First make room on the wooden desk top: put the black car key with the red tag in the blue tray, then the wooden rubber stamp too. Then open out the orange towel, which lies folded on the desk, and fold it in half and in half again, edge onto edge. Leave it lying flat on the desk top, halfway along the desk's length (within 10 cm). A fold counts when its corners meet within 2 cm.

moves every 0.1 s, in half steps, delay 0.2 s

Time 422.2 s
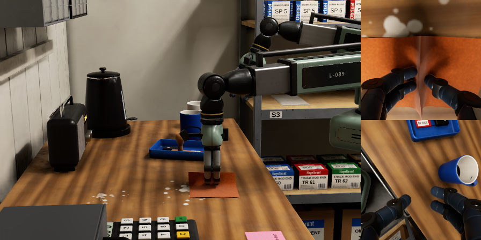C513 R551582701460591491416467544028t500477646i512522647m488522647e600531702 L520617590500600498507502600008t500513645i512487647m488487647e544554597

Lt500494499i500506499m500507499
Lt500499499i500508499m500508499
Li500508499m500509499
Lt500493498i500505498m500506498
Lt500488496i500506496m500507496
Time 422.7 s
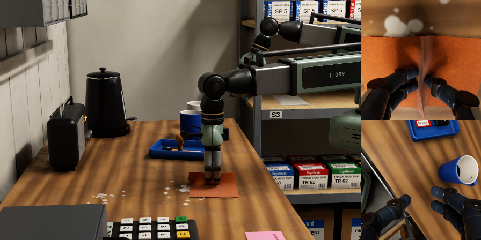C513 R551582701460591491416467544028t500477646i512522647m488522647e600531702 L520616590500600498507502600006t500514647i512491648m488491648e544554597

Lt500484494i500508495m500509495
Li500509496
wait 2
L500486502
L500472502
L500458502
L500452502
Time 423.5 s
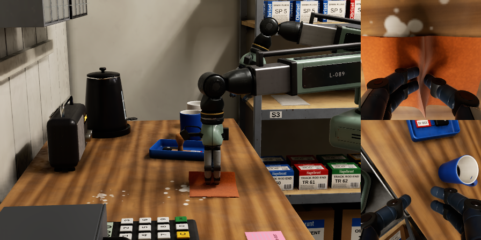C513 R551582701460591491416467544028t500477646i512522647m488522647e600531702 L520616590500600498507502600004t500512647i512491648m488491648e544554597

L500454500
L500460500
L502472500
hold
L502494502
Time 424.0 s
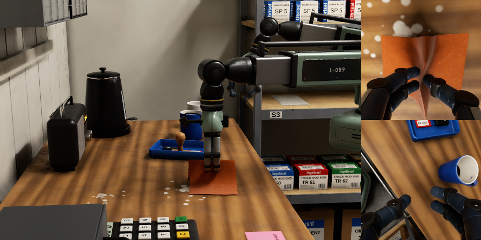C513 R551582701460591491416467544028t500477646i512522647m488522647e600531702 L520607590500600498507502600004t500512647i512491648m488491648e544547597

hold
hold
L500482502
L500464502
L500444502
L500434500
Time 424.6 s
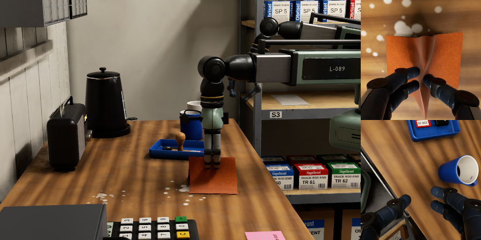C513 R551582701460591491416467544028t500477646i512522647m488522647e600531702 L520605590500600498507502600004t500512647i512491648m488491648e544545597

L502428494498500500500
L503430484492498500500
L507444462484498501500
L510464440474496501500
L514482422468494499500
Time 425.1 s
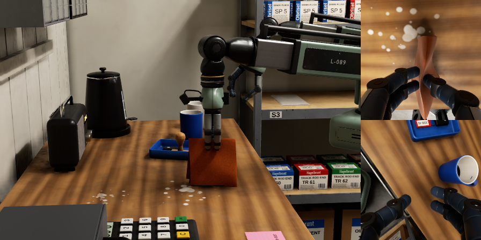C513 R551582701460591491416467544028t500477646i512522647m488522647e600531702 L520591588500600496506504600004t500512647i512491648m488491648e544535597

L513494414464494499500
L513498412462494501500
L513498410462494501500
L513498410462494501500
L513498412462494501500
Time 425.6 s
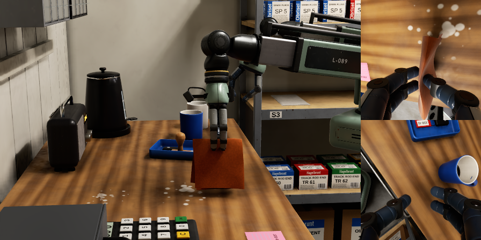C513 R551582701460591491416467544028t500477646i512522647m488522647e600531702 L523589571500596473502527596004t500511646i512490648m488491648e546533594

L513498416462494501500
L514500422464494501500
L510500436472496501500
L508498452478496501500
L505498472
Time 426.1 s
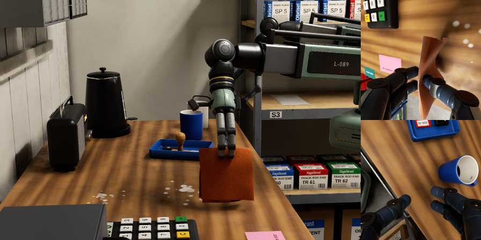C513 R551582701460591491416467544028t500477646i512522647m488522647e600531702 L525589552502586449498551586004t500511646i512490648m488490648e548538591

hold
hold
L502496502498500500500
hold
L500498502
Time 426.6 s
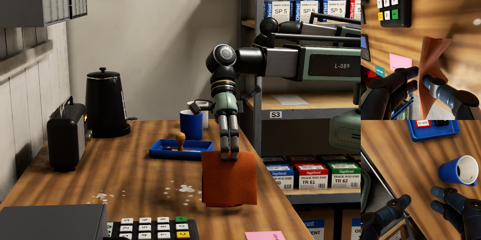C513 R551582701460591491416467544028t500477646i512522647m488522647e600531702 L526589546502582443497557582004t500511646i512490648m488490648e549540589

hold
hold
hold
hold
hold
hold
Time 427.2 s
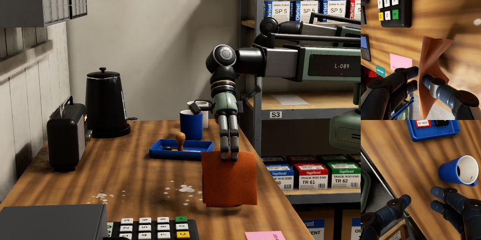C513 R551582701460591491416467544028t500477646i512522647m488522647e600531702 L526589547502582443497558582004t500511646i512490648m488490648e549540590

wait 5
L500506514494500500500
L501516528488500500500
L499526544482500499500
L500530552480500499500
L500530556478500499500
L500532558476500499500
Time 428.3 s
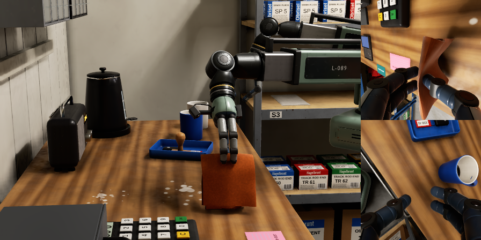C513 R551582701460591491416467544028t500477646i512522647m488522647e600531702 L526592551503578437497563578003t500511646i512490648m488490648e549544594

L498532560476500499500
L498532560478500499500
L498532558480500501500
L500534556482500501500
L500534556484500501500
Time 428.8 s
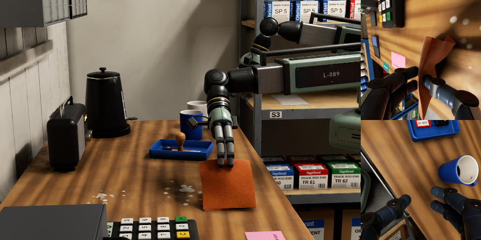C513 R551582701460591491416467544028t500477646i512522647m488522647e600531702 L526598563503566425498575566003t500510646i512490648m488490648e549555610

L500534556486500498500
L498534556
L498534556494500500500
L498532556498500500500
L500532554
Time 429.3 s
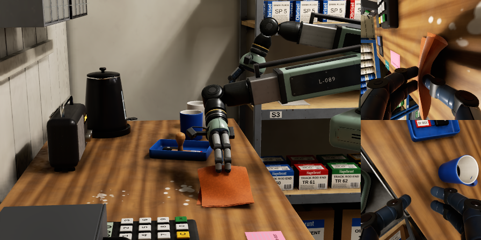C513 R551582701460591491416467544028t500477646i512522647m488522647e600531702 L525606574503558419498581558003t500510646i512490648m488490648e548565622

L500528548
L499524542
L501514528
L500506514
hold
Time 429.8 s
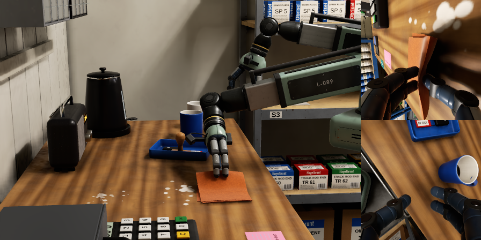C513 R551582701460591491416467544028t500477646i512522647m488522647e600531702 L525612585503557418498582557003t500510646i512490648m488490648e547571631

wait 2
Lt500491496i500509496m500509496
Lt500498498i500502497m500502497
Lt500507499i500494498m500494498
Lt500509500i500492499m500492499
L500498502t500509500i500491499m500491499
Lt500505500i500495500m500495500
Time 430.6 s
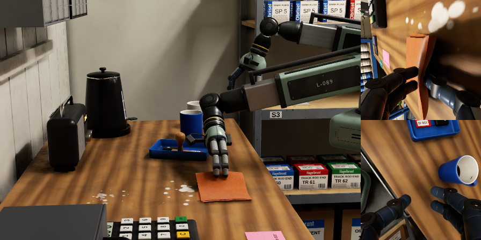C513 R551582701460591491416467544028t500477646i512522647m488522647e600531702 L525613585503558418498582558007t500513645i512488647m488488647e547572632

hold
hold
Lt500499500
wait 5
L501492518t500513500i500488500m500488500
L499484538t500525500i500476500m500476500
L500476560t500524500i500476500m500476500
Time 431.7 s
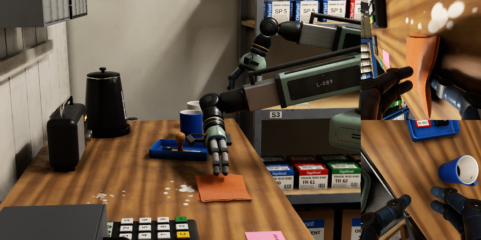C513 R551582701460591491416467544028t500477646i512522647m488522647e600531702 L525613586503558418498582557023t500520645i512481646m488481647e547572632

L500472566502498500500t500517500
L501470546514496496500t500514500
L505470516526492491500t500511500
L509470484538488487500t500505500
L511472466542488487500t500499500
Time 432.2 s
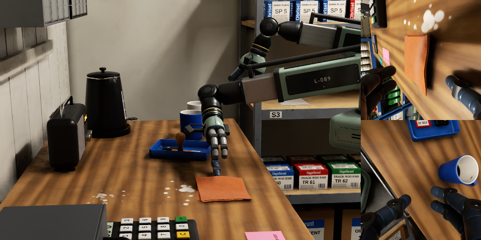C513 R551582701460591491416467544028t500477646i512522647m488522647e600531702 L525608596505561421498580561075t500547646i512456647m488456647e546568640

L511472458544488489500t500496500
L507474458546490493500
L505474458546492497500
L505474460546494501500
L503472460546496503500
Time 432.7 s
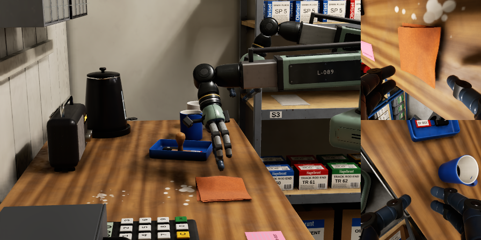C513 R551582701460591491416467544028t500477646i512522647m488522647e600531702 L527603589516581444498557582075t500547645i512455646m488455647e542554625

L501472462546498507500
L497472462546500511500
L497474462544502515500
L495476462543504519500
L495478462539504519500
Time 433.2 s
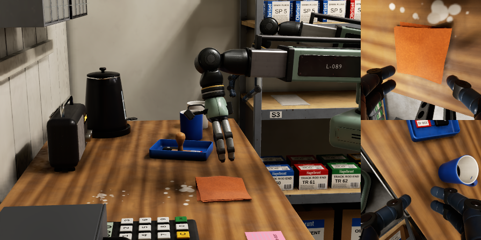C513 R551582701460591491416467544028t500477646i512522647m488522647e600531702 L527599582513596475495526596075t500547645i512455646m488455647e543542604

L495480470531504517500
L495484476522504515500
hold
L500494494
hold
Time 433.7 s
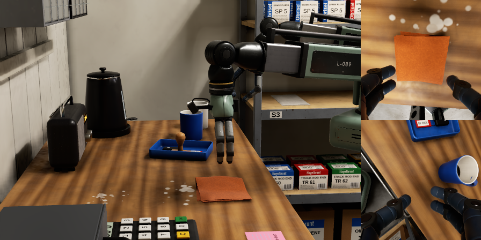C513 R551582701460591491416467544028t500477646i512522647m488522647e600531702 L525595575501600499496501600075t500547645i512455646m488455647e548537586

hold
L495506516
L489514534502500500500
L480526559
L472534573
L467540583502500500500
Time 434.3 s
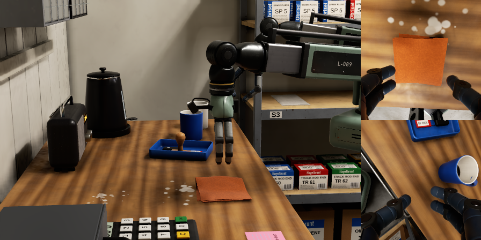C513 R551582701460591491416467544028t500477646i512522647m488522647e600531702 L524596577500600500496500600075t500547645i512455646m488455647e548537586

L467542585
L470542579504500500500
L476544565
L485542542
L493538524
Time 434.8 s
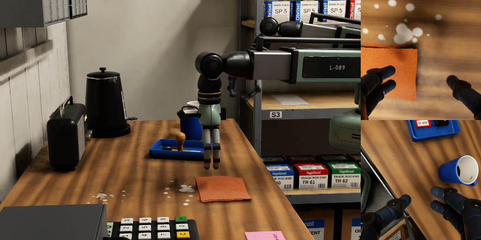C513 R551582701460591491416467544028t500477646i512522647m488522647e600531702 L518604593500600501496499600075t500547645i512455646m488455647e542544598

L498530514
L500524512
L500518514
L500516514
L500514514
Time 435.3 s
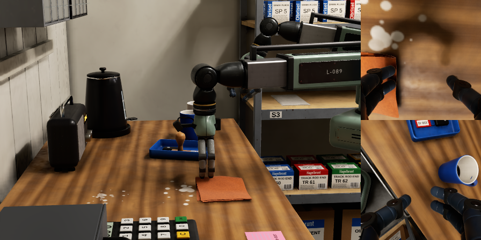C513 R551582701460591491416467544028t500477646i512522647m488522647e600531702 L516612599500600502496498600075t500547645i512455646m488455647e540550602

L500512512
L500508508
hold
hold
hold
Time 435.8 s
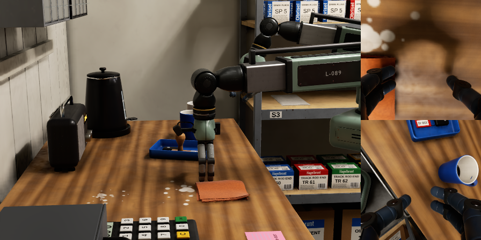C513 R551582701460591491416467544028t500477646i512522647m488522647e600531702 L516616602500600502496498600075t500547645i512455646m488455647e540553604

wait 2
L502500500
hold
L502502500
hold
L500500502
hold
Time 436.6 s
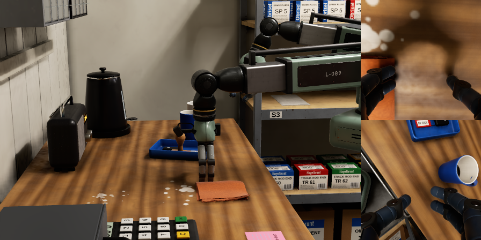C513 R551582701460591491416467544028t500477646i512522647m488522647e600531702 L516616602500600502496498600075t500547645i512455646m488455647e540554604

hold
hold
hold
L500500502i500499500
hold
hold
L502500500
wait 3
Li500500501
L500500502m500499500
hold
L500502502
hold
L500500500
hold
hold
L500482502
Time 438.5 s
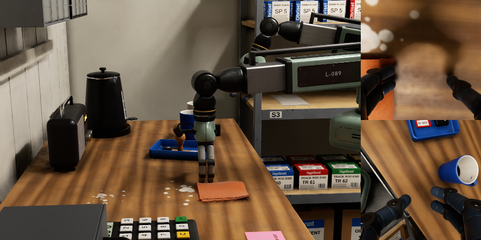C513 R551582701460591491416467544028t500477646i512522647m488522647e600531702 L516616602500600502496498600075t500547645i512454647m488455647e540554604

L500464498
L501446484
L501436466i500500499
L502436442498500500500
L500438422
L501442410496500500500
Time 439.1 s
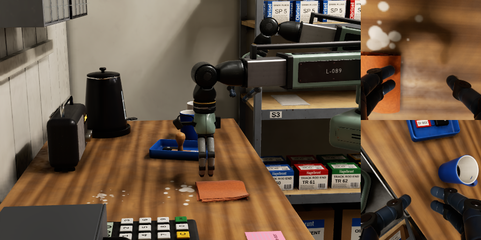C513 R551582701460591491416467544028t500477646i512522647m488522647e600531702 L516609599500600502496498600075t500547645i512454647m488454647e541548602

L501446408
L502452422
L502464440
L501476466498500500500
hold
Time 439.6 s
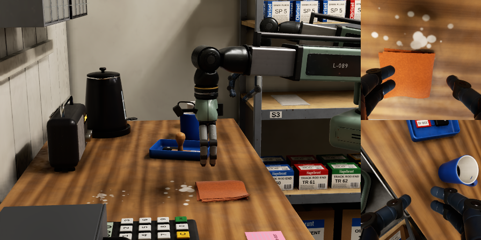C513 R551582701460591491416467544028t500477646i512522647m488522647e600531702 L516598582500600501496499600075t500547645i512454646m488454647e540539589

hold
hold
hold
L510486516
L523474529
L540454551
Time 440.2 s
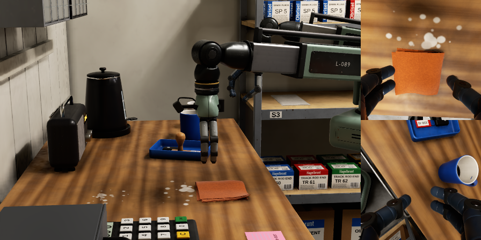C513 R551582701460591491416467544028t500477646i512522647m488522647e600531702 L516595577500600500496500600075t500547645i512454646m488454647e540536585

L552440566
L560430578
L563428584
L563428582
L560432578
